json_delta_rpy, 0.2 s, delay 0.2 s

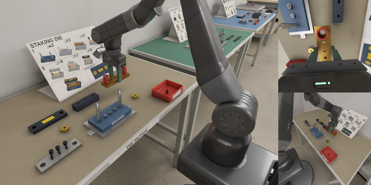R 597 37 107, -1 0 -100, 100 6 -1, 44. Base. Camera -36 546 544, 57 -61 -54, -73 -68 0

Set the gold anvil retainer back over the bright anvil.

{"arm": {"position": {"x": -26.1, "y": 30.7, "z": 14.6}, "grip": 0.31}}
